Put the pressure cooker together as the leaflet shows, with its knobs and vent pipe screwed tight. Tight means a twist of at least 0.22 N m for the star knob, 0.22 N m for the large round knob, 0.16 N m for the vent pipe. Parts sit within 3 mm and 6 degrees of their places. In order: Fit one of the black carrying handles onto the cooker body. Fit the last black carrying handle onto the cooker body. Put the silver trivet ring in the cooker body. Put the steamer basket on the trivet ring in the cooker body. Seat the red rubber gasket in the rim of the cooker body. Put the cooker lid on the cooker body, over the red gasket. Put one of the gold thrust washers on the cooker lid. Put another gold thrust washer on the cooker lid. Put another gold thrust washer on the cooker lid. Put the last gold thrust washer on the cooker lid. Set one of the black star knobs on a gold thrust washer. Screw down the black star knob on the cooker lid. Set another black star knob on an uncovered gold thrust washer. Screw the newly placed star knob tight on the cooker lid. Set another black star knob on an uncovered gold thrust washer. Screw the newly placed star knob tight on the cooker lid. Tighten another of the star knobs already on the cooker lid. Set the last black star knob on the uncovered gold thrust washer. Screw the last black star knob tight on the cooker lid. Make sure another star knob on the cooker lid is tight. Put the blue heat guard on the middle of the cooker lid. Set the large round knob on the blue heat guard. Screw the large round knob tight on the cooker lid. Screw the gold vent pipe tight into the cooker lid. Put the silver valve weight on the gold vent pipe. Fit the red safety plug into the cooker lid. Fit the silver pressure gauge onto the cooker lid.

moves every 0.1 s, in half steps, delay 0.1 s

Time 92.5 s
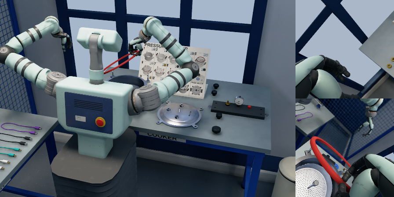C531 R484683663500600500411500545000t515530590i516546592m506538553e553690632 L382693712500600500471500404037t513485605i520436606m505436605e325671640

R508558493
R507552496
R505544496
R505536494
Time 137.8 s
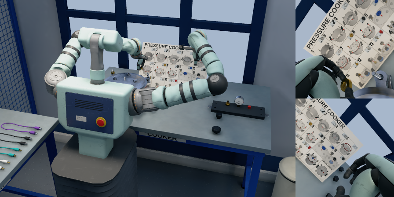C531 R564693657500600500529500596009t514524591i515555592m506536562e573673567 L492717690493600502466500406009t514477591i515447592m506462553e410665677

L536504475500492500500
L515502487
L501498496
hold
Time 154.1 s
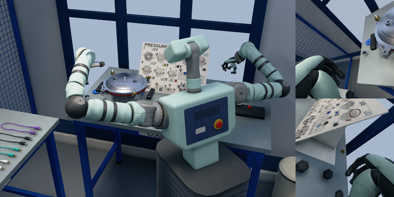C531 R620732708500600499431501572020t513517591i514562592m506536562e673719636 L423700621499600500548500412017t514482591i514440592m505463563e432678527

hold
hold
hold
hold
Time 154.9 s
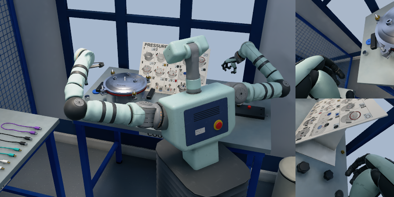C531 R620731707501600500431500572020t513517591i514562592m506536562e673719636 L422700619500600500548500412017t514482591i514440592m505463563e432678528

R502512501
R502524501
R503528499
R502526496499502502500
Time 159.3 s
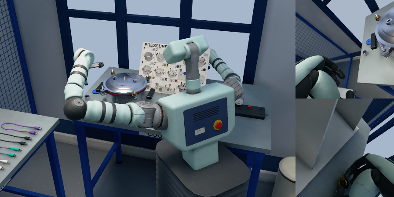C531 R574765752500600500404500528009t515523590i515553591m506536559e620730679 L422700619500600500548500412017t514482591i514440592m505463563e432678527

R506440494500502500500t500506498m500500497
R519446481500508500500
R538456464500512500500
R560464444500518500500m500500498
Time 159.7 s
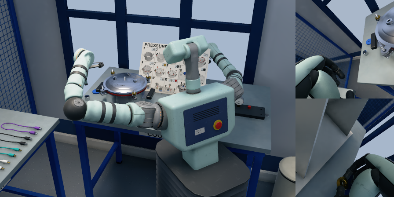C531 R576754750500600500405500531009t515524590i515553592m506537556e625726679 L422700619500600500548500412017t514482591i514440592m505463563e432678527

R575470429500524500500
R579474422499524502500
R580474420497524501500t500505498m500501498
R579474422497526501500e590470422
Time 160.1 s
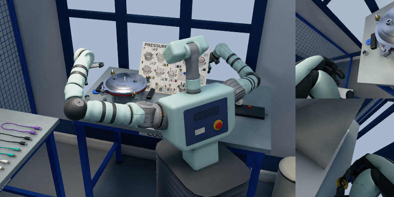C531 R590747736500600501411500546008t515524590i515553592m506537554e648725667 L422700619500600500548500412017t514482591i514440592m505463563e432678527

R579474422497524501500e579472418
R577474421497524501500e564484419
R573470424497526501500e553496419
R565454431498526499500e539494432
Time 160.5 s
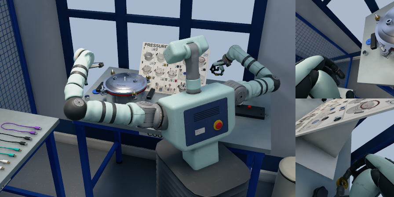C531 R607742719500600501422499562009t515524590i515553592m506538553e666720648 L422700619500600500548500412017t514482591i514440592m505463563e432678527

R548434442496526498500
R514414466496522498500
R481400490498516499500
R460396503498514499500
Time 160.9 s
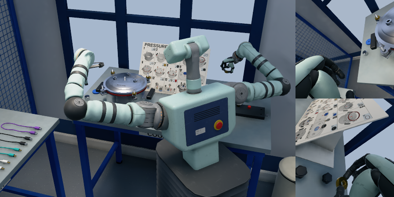C531 R617729708500600501435499576009t515524591i515553592m506538553e673715638 L422699619500600500548500412017t514482591i514440592m505463563e432678528

R449400506498514499500
R437408507500514500500
R428416507502514501500
R421426507502514501500
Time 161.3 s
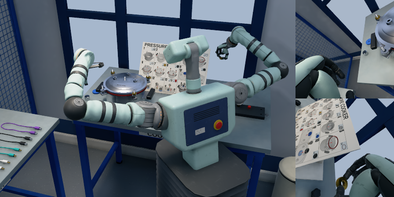C531 R605707709501600500443501582009t515524591i515553592m506538553e668694645 L422700620500600500548500412017t514482591i514440592m505463563e432678528

R420438509502512501500
R437456507502510501500
R458474502502506501500
R481486501
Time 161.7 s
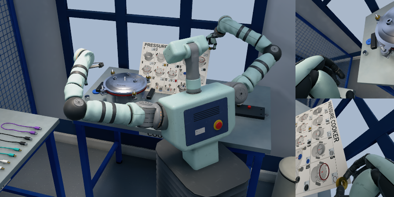C531 R589694711501600500451501587009t515524591i515553592m506538553e657675650 L422700619500600500548500412017t514482591i514440592m505463563e432678528

hold
hold
hold
B499501500
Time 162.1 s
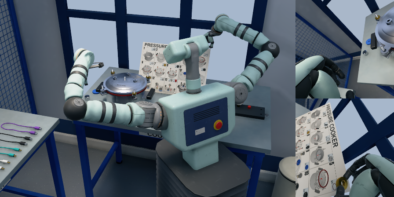C531 R586693712501600500452500588009t515524591i515553592m506538553e655672650 L422700619500600500548500412017t514482591i514440592m505463563e432678527

B494506500
B483516500
R498492487 B473527499
Ri502493496 B467533499
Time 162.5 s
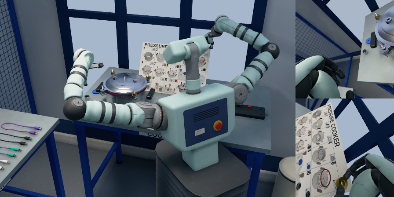C531 R586694709500600499452501588009t515524591i515553592m506538553e654672646 L421700617500600499548500412017t514482591i514440592m505463563e431678523

B465535500
B468531500
B477523499
R507508517497502501500 B488512499
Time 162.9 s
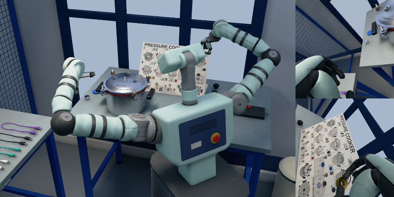C531 R579692685501600501452499588009t515524591i516553592m506538553e648672626 L415699593500600501548501412017t514482591i514440592m505463563e425678503

R509508516 B499509495
B509517485
B517530473
B522540464
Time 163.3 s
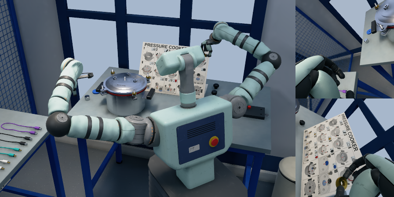C531 R580694683500600500455500589009t515524591i516553592m506538553e645672620 L414699595499600500545501411017t514482591i514440592m505463563e419678503

B524544460
B522542462
B518534470
B511521481
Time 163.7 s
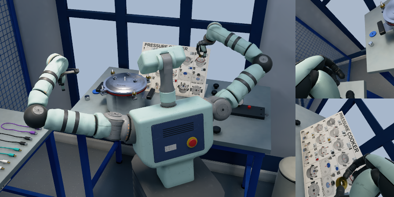C531 R572692679501600500465500594009t515524591i516553592m506538553e633672609 L396701610501600500535500406017t514482591i514440592m505463563e395678518

hold
hold
hold
hold
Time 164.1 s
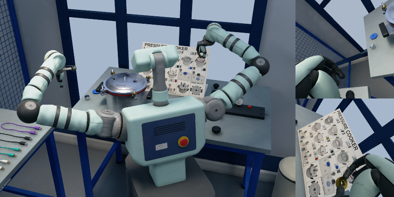C531 R573693678500600500469500595009t515524591i516553592m506538553e631673606 L396699615500600500532500405017t514482591i514440592m505463563e389678523

hold
hold
hold
hold
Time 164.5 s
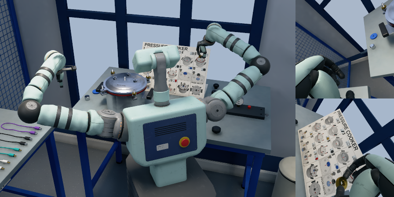C531 R572693678501600500468500595009t515524591i516553592m506538553e630672606 L395700615500600500532500405017t514482591i514440592m505463563e389678523

R508498494
R506498496501500503500
R503496497
hold
